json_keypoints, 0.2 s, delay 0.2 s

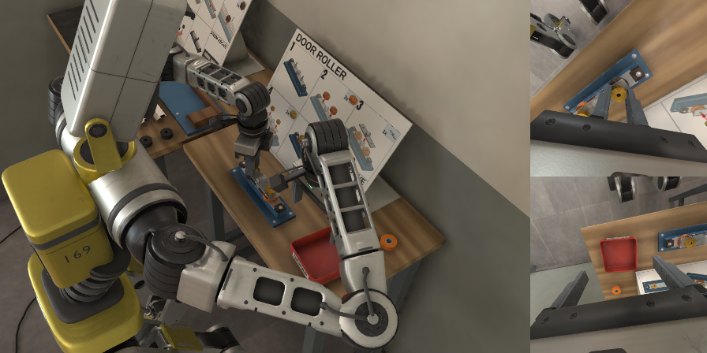R 347 -205 181, 0 0 -100, 0 100 0, 110. L 379 68 64, 0 0 -100, 80 60 0, 25. Base. Camera -83 -646 970, 38 55 -74, 83 -56 1
{"right": {"points": [347.2, -204.9, 301.5, 347.2, -269.9, 181.5, 347.2, -139.9, 181.5]}, "left": {"points": [378.8, 68.3, 183.5, 396.5, 81.2, 63.5, 360.9, 54.4, 63.6]}, "base": [0.0, 0.0, 0.000]}

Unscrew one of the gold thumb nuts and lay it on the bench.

{"right": {"points": [347.0, -204.9, 301.5, 347.0, -269.9, 181.5, 347.0, -139.9, 181.5]}, "left": {"points": [378.4, 68.2, 184.5, 385.9, 86.9, 64.4, 371.3, 48.6, 64.6]}}
